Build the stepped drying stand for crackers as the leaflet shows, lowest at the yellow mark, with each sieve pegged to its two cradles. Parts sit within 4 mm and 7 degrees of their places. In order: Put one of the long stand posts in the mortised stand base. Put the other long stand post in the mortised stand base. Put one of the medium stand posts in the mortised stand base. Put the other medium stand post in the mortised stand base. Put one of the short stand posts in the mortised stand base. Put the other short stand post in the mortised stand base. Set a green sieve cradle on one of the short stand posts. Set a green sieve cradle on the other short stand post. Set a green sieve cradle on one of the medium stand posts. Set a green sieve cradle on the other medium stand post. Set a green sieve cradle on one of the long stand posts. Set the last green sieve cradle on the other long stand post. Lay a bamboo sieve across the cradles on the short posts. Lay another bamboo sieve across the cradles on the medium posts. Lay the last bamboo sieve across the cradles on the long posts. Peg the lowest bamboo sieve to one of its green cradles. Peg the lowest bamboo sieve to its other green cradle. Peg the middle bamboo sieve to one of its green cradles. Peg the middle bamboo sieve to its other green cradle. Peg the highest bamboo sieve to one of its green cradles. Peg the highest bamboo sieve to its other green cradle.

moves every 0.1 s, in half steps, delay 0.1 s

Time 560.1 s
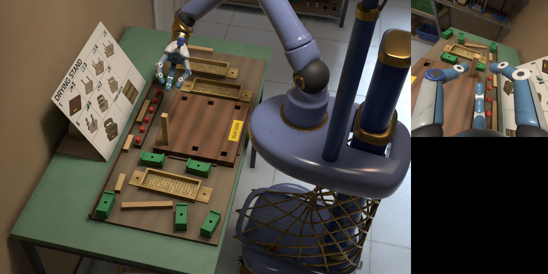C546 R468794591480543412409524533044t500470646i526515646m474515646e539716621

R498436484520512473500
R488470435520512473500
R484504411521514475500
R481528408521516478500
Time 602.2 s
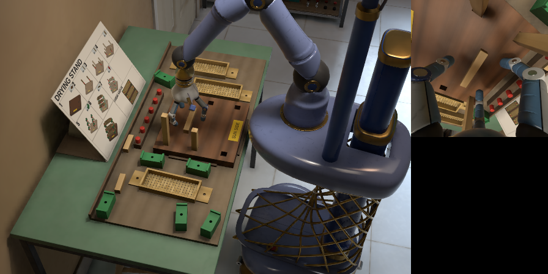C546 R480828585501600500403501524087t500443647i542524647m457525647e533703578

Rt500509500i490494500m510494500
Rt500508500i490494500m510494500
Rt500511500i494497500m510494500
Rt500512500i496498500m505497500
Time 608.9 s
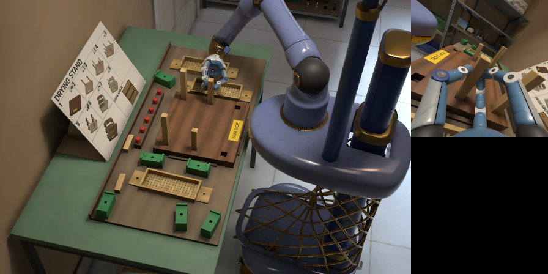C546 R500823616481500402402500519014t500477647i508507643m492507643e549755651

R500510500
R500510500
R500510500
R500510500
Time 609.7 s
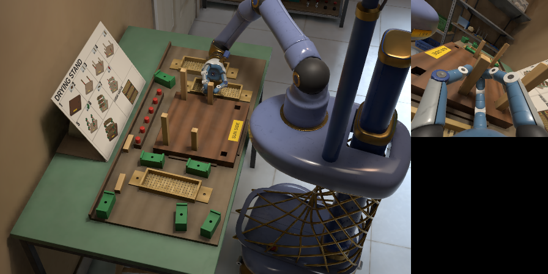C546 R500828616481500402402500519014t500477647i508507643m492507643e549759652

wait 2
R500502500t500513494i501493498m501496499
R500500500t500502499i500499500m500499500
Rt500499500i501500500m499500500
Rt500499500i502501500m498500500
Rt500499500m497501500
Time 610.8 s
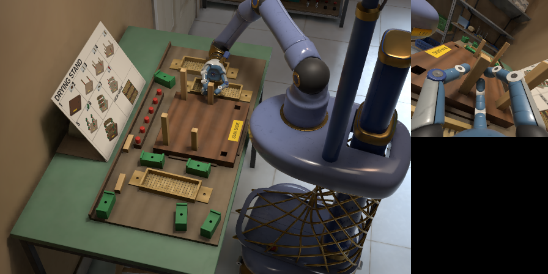C546 R500828616481500402402500519029t500470647i516511644m485511644e549759652

Rt500501500i507503502m492503502
R501498504503500500500
R505486524514500500500
R508472543524500500500
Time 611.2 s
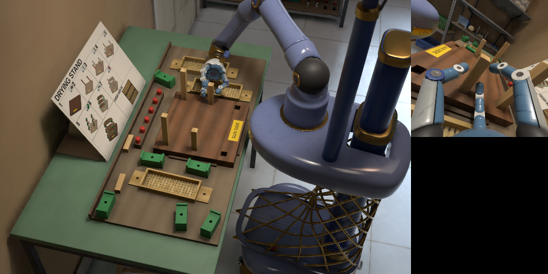C546 R501828617481502402402499519043t500469647i525515647m475515646e549759652

R510456545527498510500i501500500
R506446540525494524500t500503500i498499500m502499500
R504444534522492531500t500505498i495497498m505497498
R502442533522492531500t500502500i498499500m502499500
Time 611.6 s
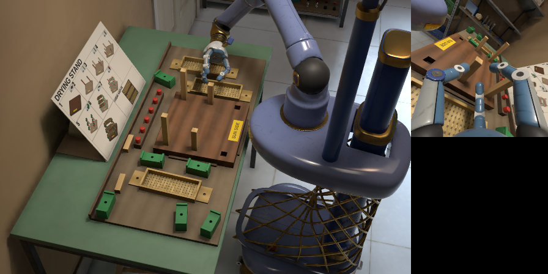C546 R502818627482520404402484515041t500471647i525515647m476514646e552746650

R498438528521492529500t500505498i495496498m505497498
R492438520521490529500t500509497i489493496m511494496
R483440504521488529500t500499501i501501501m499501501
R475444489521488529500t500496502
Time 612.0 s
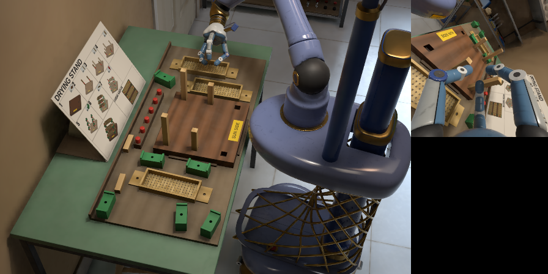C546 R501805632482532407408460504024t500479644i517509644m483510644e557735646

R466456473520488528500
R462470461520486528500
R461480452520486528500
R460488447520486528500i501500500m499500500
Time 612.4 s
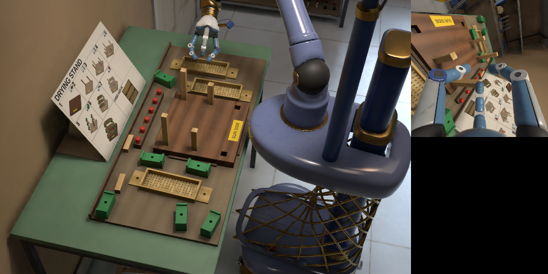C546 R494797626484543411419442487037t500473647i523514647m477514647e556725640

R462496446521484527500
R463500445521482527500
R465500444521482527500
R465502444521482527500
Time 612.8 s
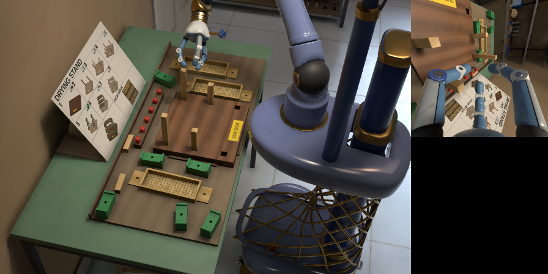C546 R485797614485553417436431467038t500473647i523514647m477514647e554719633

R465502444520482525500
R465502444520480525500
R465504444522478524500
R464504442521478522500
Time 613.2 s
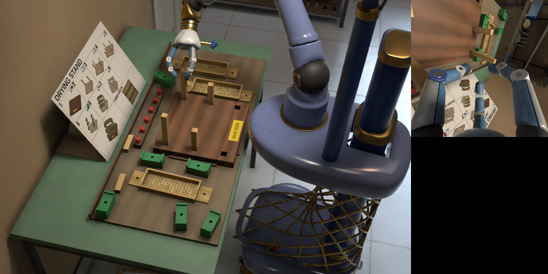C546 R477797602486563424456427447038t500473647i523514647m477514647e551714627

R465502444521478522500
R463502445521478522500
R463504445519476521500
R465504444519476521500
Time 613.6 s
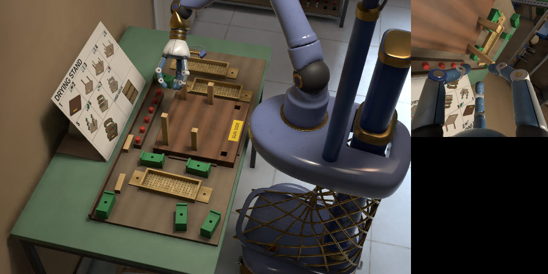C546 R469799589488572432479431431038t500473647i523514647m477514647e547712621

R465502444519476521500
R464502442521474519500
R464504442520472518500
R465504444520472518500
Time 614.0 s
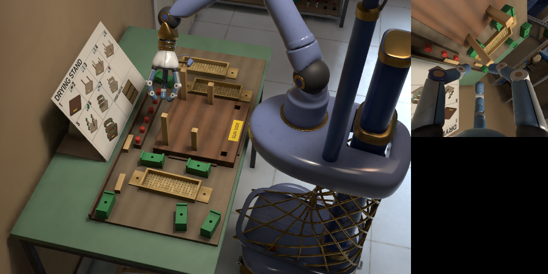C546 R461800577490580441504442419038t500473647i523514647m477514647e540711615

R465502444519474516500
R465502444519472516500
R465504444519470516500
R464504442518472514500
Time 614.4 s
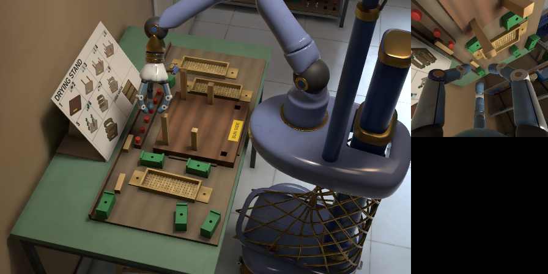C546 R453801565492587452529456415038t500473647i523514647m477514647e532712608

R464504442518472512500
R465506444518470512500
R465510444518468512500
R465514444518468512500
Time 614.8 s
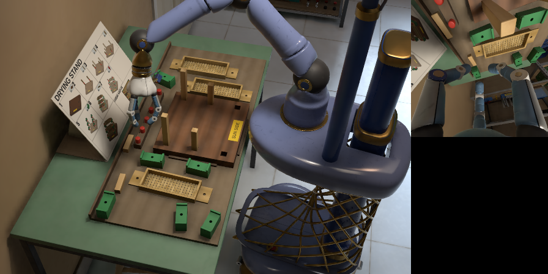C546 R445803553494592462552470420038t500473647i523513647m477514647e523715599

R466520445517468510500
R466524448517468510500
R468530452519468509500
R471536452517468507500
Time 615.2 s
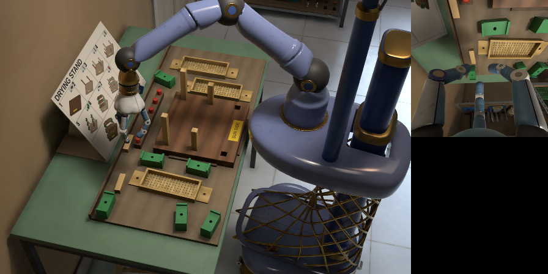C546 R437808541496596474572485433038t500473647i523513647m477514647e514722588

R474542457516468506500
R476548463516468506500
R481554469518466504500
R485560476517466503500
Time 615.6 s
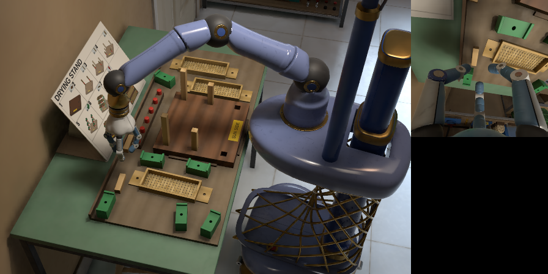C546 R432818533498599486588495452038t500473647i523513647m477514647e505733577

R489562481516468501500
R492562489516468501500
R495554493513472501500
R498540497510480500500
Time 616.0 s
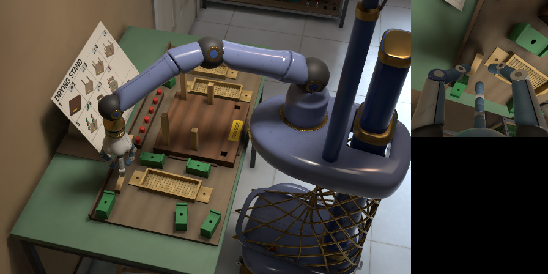C546 R430832529501600497597499476038t500473647i523513647m477514647e500745567

R499522498506490501500
hold
hold
hold
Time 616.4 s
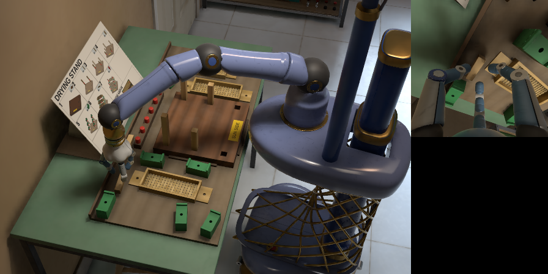C546 R429836529500600501598500482038t500473647i523513647m477514647e499750564

R500500500
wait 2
R502516499
R502534499
R500538500
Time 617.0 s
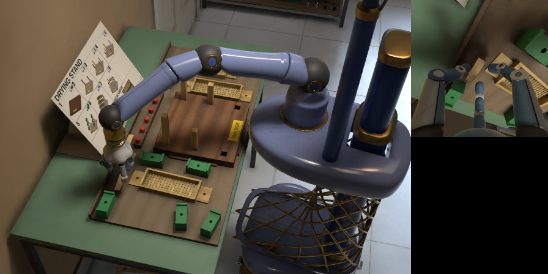C546 R429838529500600501598500482038t500473647i523513647m477514647e499750564

R500532500t500503500i497498500m502499500
R500524500t500509500i492496500m507496500
R500518500t500512500i489494500m510494500
R500510500t500512500i489494500m511494500
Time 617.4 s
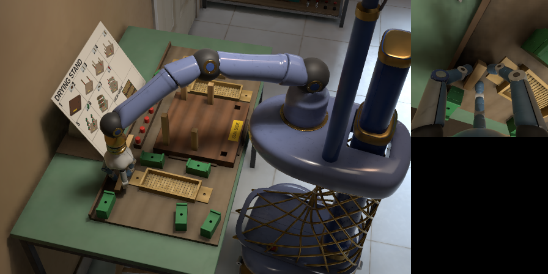C546 R429845529500600501598500482029t500478647i519512647m480512647e498754564

Rt500504498i497497498m503497498
Rt500510493i492492493m508492493
Rt500516490i486487488m513488489
Rt500518490m513488490
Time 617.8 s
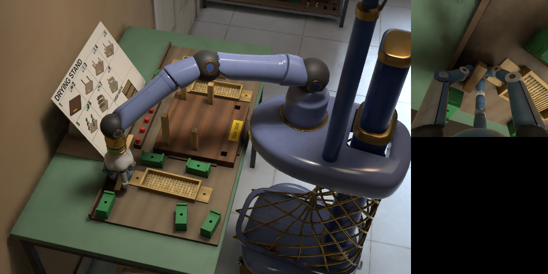C546 R429846529500600501598500482019t500479647i512510645m487510645e497755564

Ri493488494m507489494
Rt500516492i492490493m508490494
hold
hold
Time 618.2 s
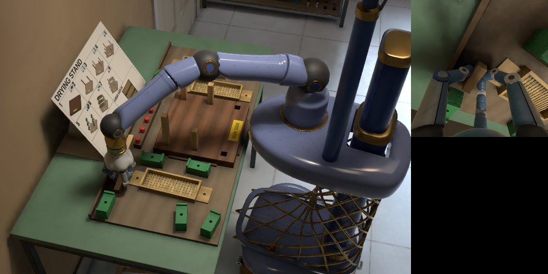C546 R429846529500600501598500482014t500479646i507510642m492510642e497755564

R503474500
R508450501504500499500
R532442507518500497500
R556446514530500494500
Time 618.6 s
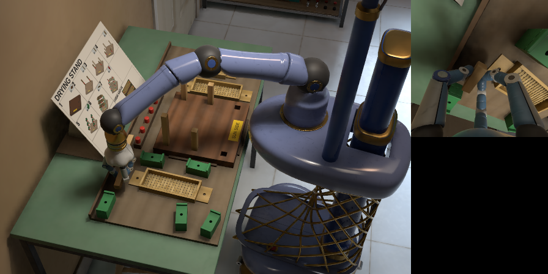C546 R431839530501600504598500482014t500479646i506510642m493510642e498751564

R573456520537500493500
R581466521539502492500
R584476521539502492500
R587482522539500492500
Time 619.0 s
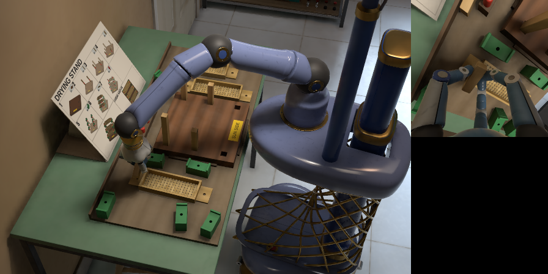C546 R447830534505595529598501481014t500479646i506510642m493510642e504737559

R588486524539500492500
R588488524537502491500
R588488524537502491500
R587488522539502492500
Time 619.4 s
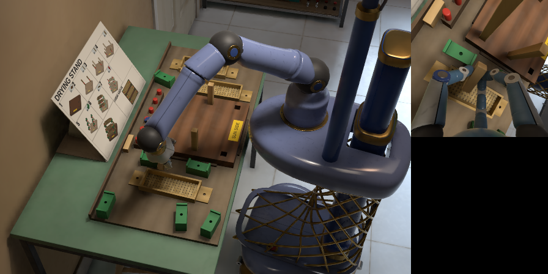C546 R466827540510583554598500481013t500479646i506510642m493510642e511730552

R587488522539500492500
R588490524539500492500
R588488524539502492500
R588490524539502492500i494490495
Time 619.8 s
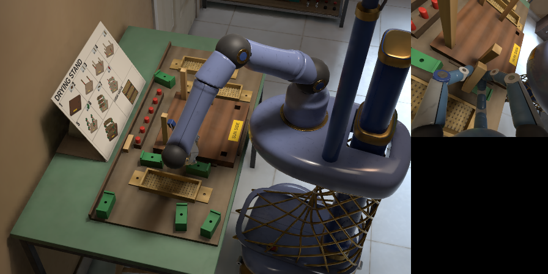C546 R486823545513565575598501482013t500479646i506510642m493510642e515727545

R588494524537502493500
R588500524537502493500
R581510521536500492500
R570520519533500494500
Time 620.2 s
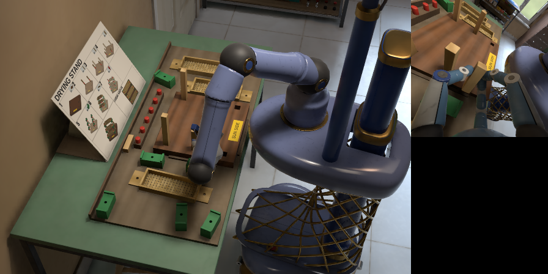C546 R505822551516541590598502482013t500479646i506510642m493510642e518729537

R548528512524502495500
R526530509517502496500
R511520505
hold
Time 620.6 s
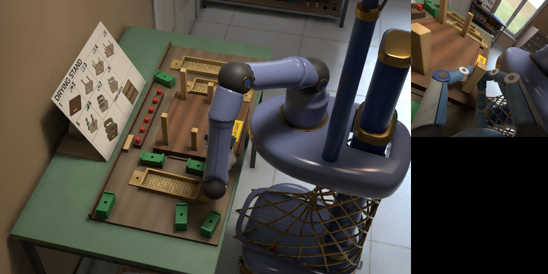C546 R514827553517526595598501482013t500479646i506510642m493510642e517738530

R500500500500500500500
hold
R500498500
hold
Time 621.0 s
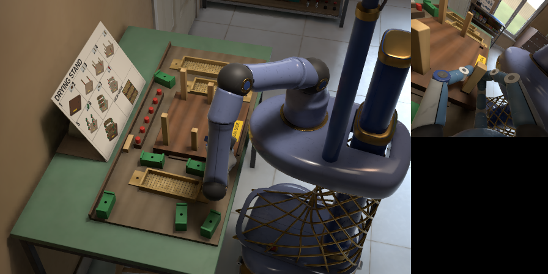C546 R514827553517525595598501482013t500479646i506510642m493510642e517739529

hold
R500500500
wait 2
R501500502
R502502503500496500500t500517492i495489495m506489495
R502504503500494500500
R501508502
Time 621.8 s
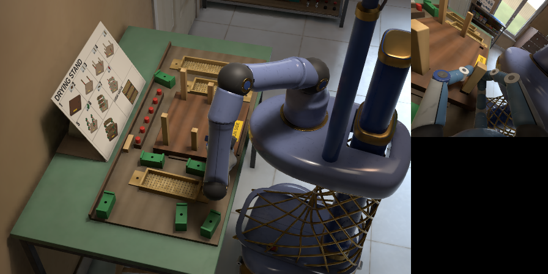C546 R514828554516525595599501483013t500479646i506510642m493510642e517739529

R500510500
R500510500
R500510500
R500510500
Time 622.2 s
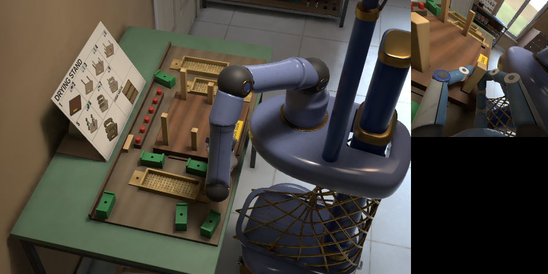C546 R514830554515525596599501484013t500479646i506510642m493509642e517740529

R499506498497500502500
R499502496490500503500
R500500493485500503500
R499500491485500503500
